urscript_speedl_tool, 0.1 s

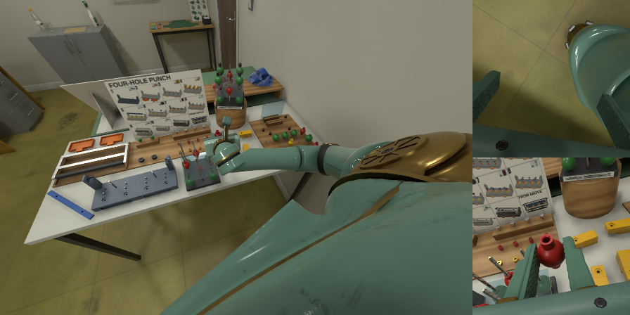R -69 422 447, -24 41 88, 97 0 26, 27. L -293 668 -246, 0 100 0, 79 0 62, 110. Base. Head -38 51. Camera 1417, 0 78 63, 100 0 0

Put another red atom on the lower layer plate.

speedl(in_tool([-0.017, -0.131, -0.001, 0.07, 0.03, -0.06]), a=5) # right
rq_move(214) # right
speedl(in_tool([0.000, 0.000, 0.000, 0.00, 0.00, 0.00]), a=5) # left
rq_move(0) # left
set_base([0.000, 0.000, 0.00])
set_head([0.00, 0.00])
